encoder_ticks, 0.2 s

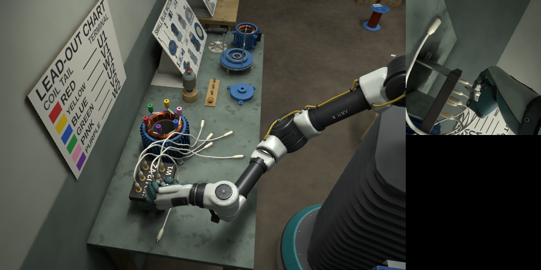R joints 10 42 73 -42 -65 10, 397 -707 148, -40 -90 -18, 91 -41 2, 1, tips 19 34 106, 19 55 108, 7 45 62, -11 43 56, -22 42 51. Torso joints 337. Base. Camera 749 -373 911, -58 -28 -77, -44 90 0
2160,2526,2881,1566,1308,2158,1,19,34,106,19,55,108,7,45,62,-11,43,56,-22,42,51,337,0,0,2048

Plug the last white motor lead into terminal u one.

2161,2515,2862,1548,1320,2171,0,19,40,104,20,48,104,7,45,62,-11,44,56,-22,42,51,337,0,0,2048
